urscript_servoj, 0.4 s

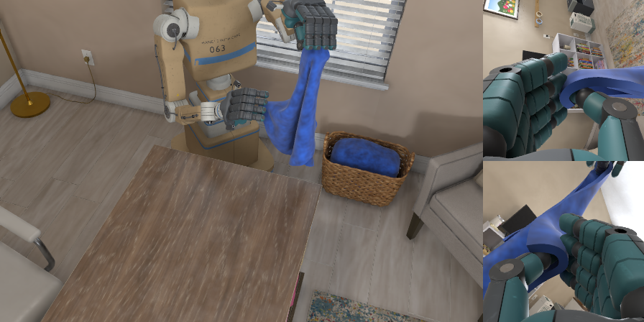R joints 23 10 112 78 -17 -16, 666 -129 1096, 75 43 49, -3 -73 69, 0, tips 0 -17 180, 43 5 184, 14 5 184, -14 5 184, -43 5 184. L joints 105 7 60 1 -85 36, 790 -21 1389, 94 -13 -30, -33 -24 -91, 0, tips 0 16 180, 43 -5 183, 14 -5 183, -14 -5 183, -43 -5 183. Torso joints 366. Camera 1728 -751 2145, -61 31 -73, 45 89 0
servoj([0.4057, 0.1829, 1.9479, 1.3624, -0.2993, -0.2860]) # right
rq_move(255) # right
set_thumb([0.000, -0.017, 0.180]) # right
set_index([0.043, 0.005, 0.184]) # right
set_middle([0.014, 0.005, 0.184]) # right
set_ring([-0.014, 0.005, 0.184]) # right
set_little([-0.043, 0.005, 0.184]) # right
servoj([1.8296, 0.1174, 1.0556, 0.0225, -1.4865, 0.6201]) # left
rq_move(255) # left
set_thumb([0.000, 0.016, 0.180]) # left
set_index([0.043, -0.005, 0.183]) # left
set_middle([0.014, -0.005, 0.183]) # left
set_ring([-0.014, -0.005, 0.183]) # left
set_little([-0.043, -0.005, 0.183]) # left
set_torso([0.366])

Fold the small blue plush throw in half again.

servoj([0.3790, 0.2920, 2.0520, 1.1193, -0.3059, 0.0308]) # right
set_thumb([0.000, 0.009, 0.168]) # right
set_index([0.043, -0.006, 0.178]) # right
set_middle([0.014, -0.006, 0.178]) # right
set_ring([-0.014, -0.006, 0.178]) # right
set_little([-0.043, -0.006, 0.178]) # right
servoj([1.7739, 0.1544, 1.1233, 0.1280, -1.4745, 0.5449]) # left
rq_move(254) # left
set_thumb([0.000, -0.010, 0.167]) # left
set_index([0.043, 0.005, 0.179]) # left
set_middle([0.014, 0.005, 0.179]) # left
set_ring([-0.014, 0.005, 0.179]) # left
set_little([-0.043, 0.005, 0.179]) # left
